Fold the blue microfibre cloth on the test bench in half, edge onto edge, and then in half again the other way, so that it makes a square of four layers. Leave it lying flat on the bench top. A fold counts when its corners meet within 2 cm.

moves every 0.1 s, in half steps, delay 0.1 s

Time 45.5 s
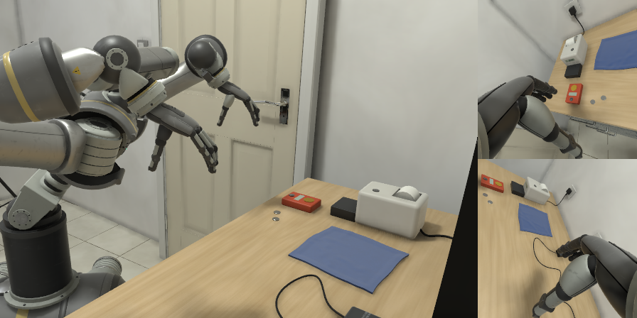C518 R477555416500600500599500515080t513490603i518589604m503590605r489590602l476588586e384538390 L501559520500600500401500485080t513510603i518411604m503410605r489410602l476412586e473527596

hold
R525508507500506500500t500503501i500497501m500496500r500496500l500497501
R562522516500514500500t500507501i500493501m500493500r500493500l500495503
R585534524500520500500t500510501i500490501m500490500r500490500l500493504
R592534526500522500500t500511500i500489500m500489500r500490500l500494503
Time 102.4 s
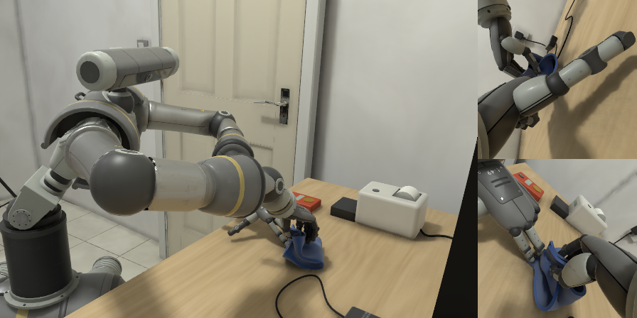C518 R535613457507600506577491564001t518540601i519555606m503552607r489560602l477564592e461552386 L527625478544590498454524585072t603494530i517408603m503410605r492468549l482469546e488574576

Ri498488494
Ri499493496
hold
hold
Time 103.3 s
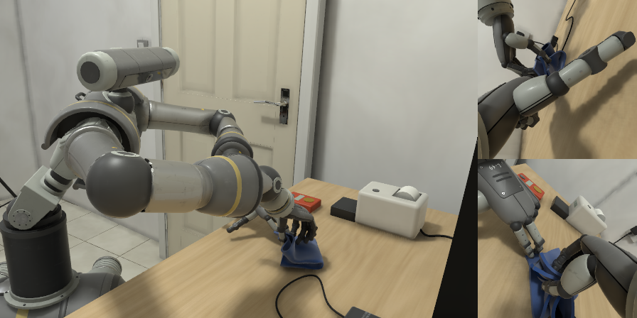C518 R533612457507600506577491564011t514518605i517537599m503548605r489560602l477564592e459553385 L526623481544590498454524585071t603494530i518410604m503410605r492468549l482469546e488573579

R482480495 L491478524
R482480497 L495478525
R487478498 L497478524e493476523
R491476497 L501476525e493474523
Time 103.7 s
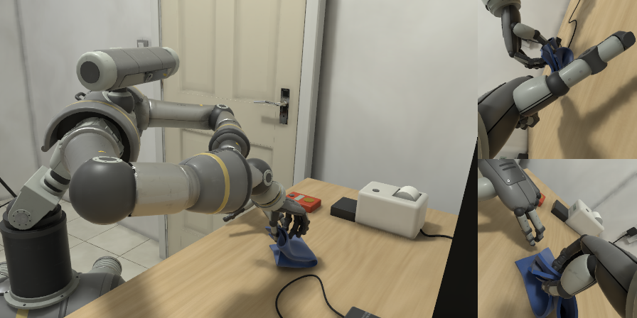C518 R529608456507600506577491564011t514518605i517537599m503548605r489560602l477564592e454555383 L524618486544590498454524585071t603494530i518411604m503410605r492468549l482469546e486570584

R492474496 L503476524e493476523
R493476498 L505478524
R495476497 L505478524
R495476497 L503478522
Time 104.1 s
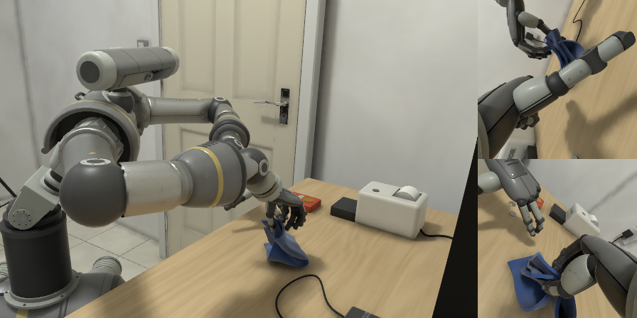C518 R527603455507600506577491563011t514518605i517537599m503548605r489560602l477564592e452555382 L525613491543590498454524585071t603494530i518411604m503410605r492468549l482469546e485565589

L502486514
R497498499
hold
R500500500
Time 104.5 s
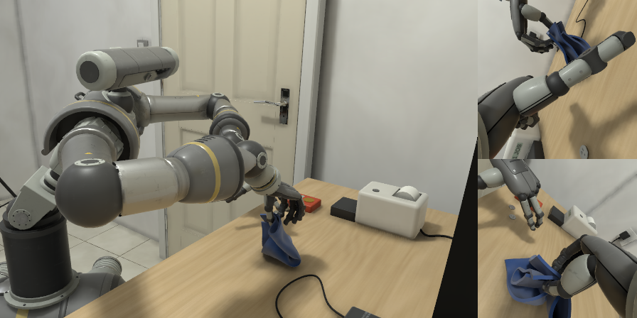C518 R526600455507600506577491564011t514518605i517537599m503548605r489560602l477564592e451555381 L525610494543590498454524585071t603494530i518411604m503410605r492468549l482469546e483562592

hold
hold
hold
hold
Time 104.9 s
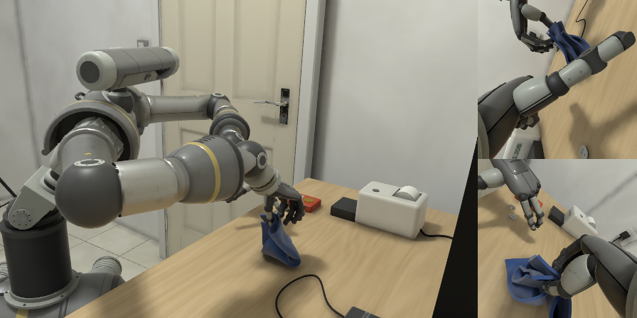C518 R526600455507600506577491564011t514518605i517537599m503548605r489560602l477564592e451555381 L525610494543590498453524585071t603494530i518411604m503410605r492468549l482469546e483562592

hold
hold
hold
hold
